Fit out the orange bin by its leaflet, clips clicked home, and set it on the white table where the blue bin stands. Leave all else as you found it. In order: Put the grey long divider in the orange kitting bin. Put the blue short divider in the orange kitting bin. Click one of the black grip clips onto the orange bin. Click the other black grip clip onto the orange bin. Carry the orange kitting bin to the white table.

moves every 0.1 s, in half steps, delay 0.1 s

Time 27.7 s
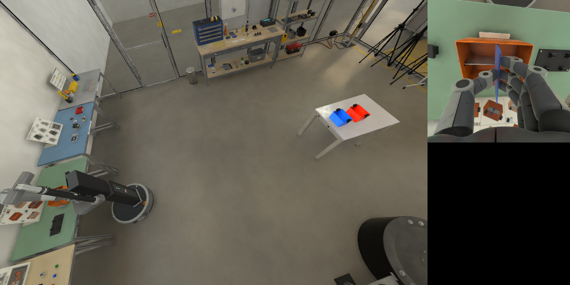C560 R000906330503599490529490405000t500488675i530508677m500508678r470508678e042781300

R500510500
R500508500
R500504500
hold
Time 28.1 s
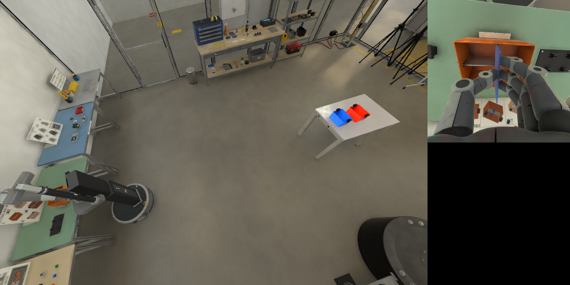C560 R000908330503599490529490405000t500488675i530508677m500508678r470508678e041782300

hold
R500520500
R500542500
R500562500e471522514
R502572501e466524521
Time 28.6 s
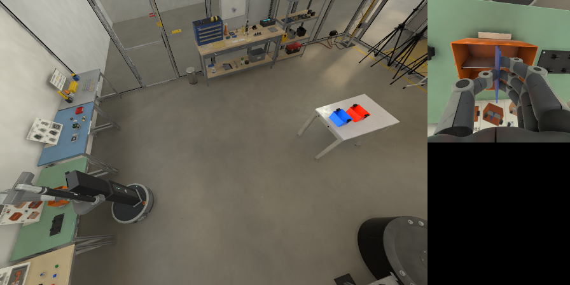C560 R000915330503599490529490405000t500488675i530508677m500508678r470508678e037785301

R502570501e465526518
R500560500e470522522
R501540498e481514519
R500520500
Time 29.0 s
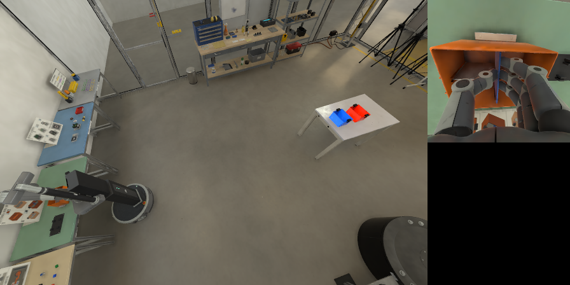C560 R000929330504599490529490405000t500488675i530508677m500508678r470508678e030790305

R502508501
hold
hold
R500502500t500519490i500491496m500488495r500488495
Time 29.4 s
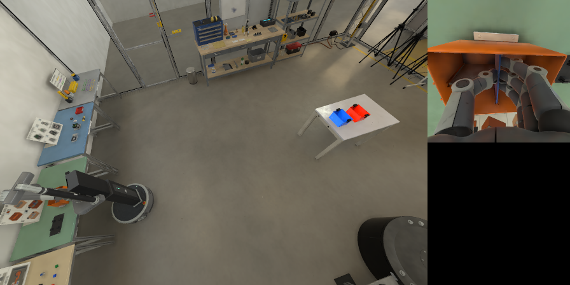C560 R000931330503599490529490405000t500488675i530508677m500508678r470508678e030790305

Rt500507497i500497499m500496498r500496498
Rt500499500i500501500m500501500r500501500
R500498500t500498500i500502500m500502500r500502500
R501482498t500497500i500503500m500503500r500503500
R500460500t500496500i500504500m500504500r500504500
R501438503t500487500i500513500m500514500r500514500
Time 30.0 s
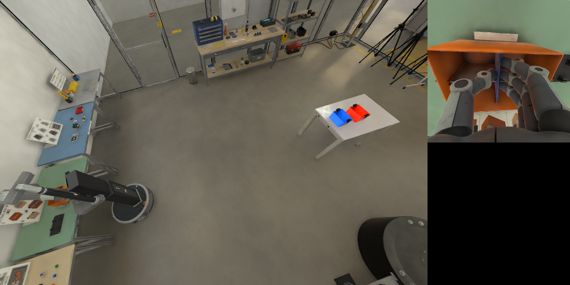C560 R000926330503599490529490405004t500484675i530512677m500511678r470511678e033788305

R500430506t500479500i500520500m500519500r500519500
R493442521500502500500i500520500m500520500r500520500
R487462540501506498500t500487500r500514500
R482482564503510499500e485510514
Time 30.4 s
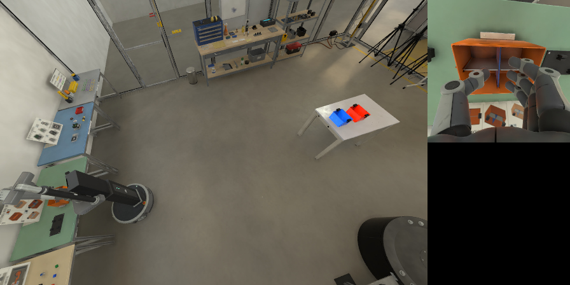C560 R000914333502600490528490404040t500467675i530530677m500530678r470530678e038783307

R477494581503512499500m500503500e473520521
R475500588503512499500e468526530
R474500597504514501500e466528534
R474500597504514501500
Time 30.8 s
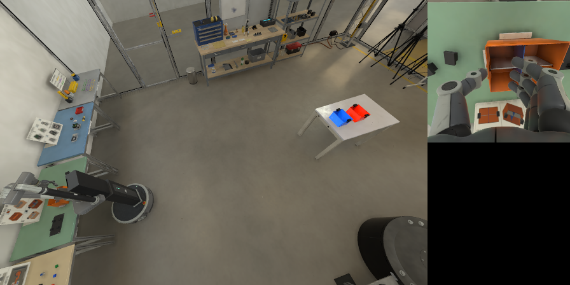C560 R000913354502600492517492402048t500463675i530534677m500534678r470535678e031788314

R475502593504512501500
R473514592504512501500
R475530588504512501500
R478550577504510501500
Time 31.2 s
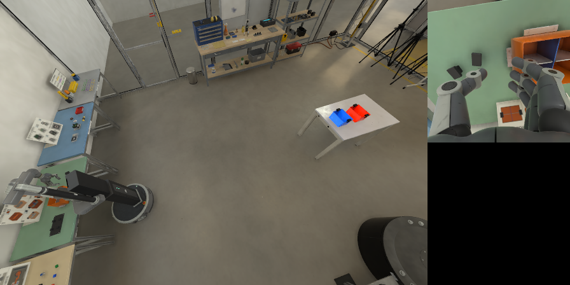C560 R000915373502600494509494401048t500463675i530534677m500534678r470535678e025794321

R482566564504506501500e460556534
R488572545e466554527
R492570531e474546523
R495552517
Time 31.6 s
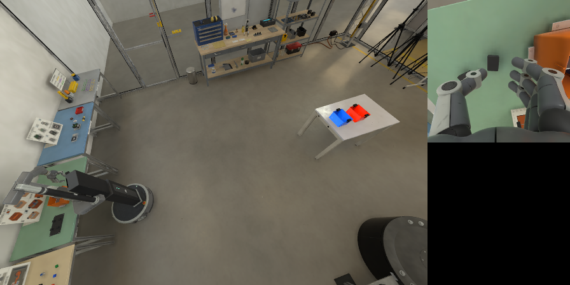C560 R000932386502600495505495400048t500463675i530534677m500534678r470535678e015809331

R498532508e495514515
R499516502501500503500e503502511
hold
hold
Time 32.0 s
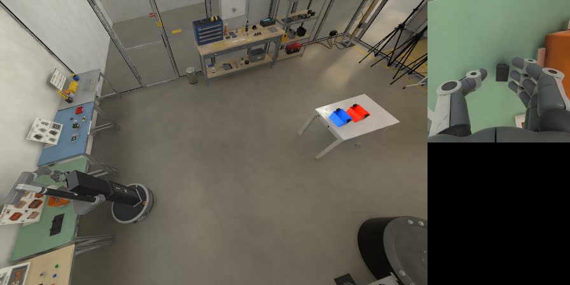C560 R000936388501600496505496400048t500463675i530534677m500534678r470535678e014811334

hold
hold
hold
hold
